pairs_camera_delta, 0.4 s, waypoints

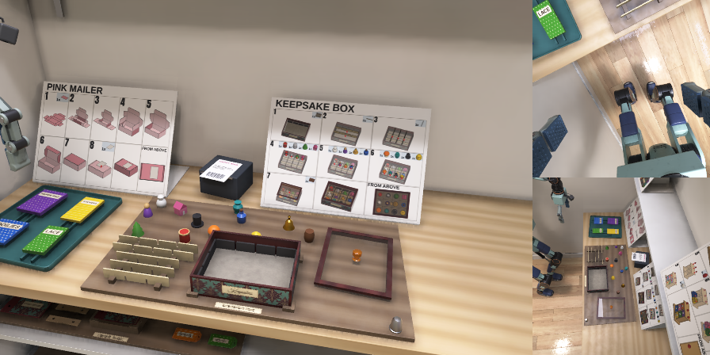R -417 -28 616, -1 87 48, 93 19 -31, 138. Base. Camera 626, 2 -88 -48

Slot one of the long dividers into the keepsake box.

position x=+1 y=+0 z=+1 rotation rx=-0.1 ry=-0.1 rz=+0.1 | base forward=+63 left=-48 turn_left=+0.0
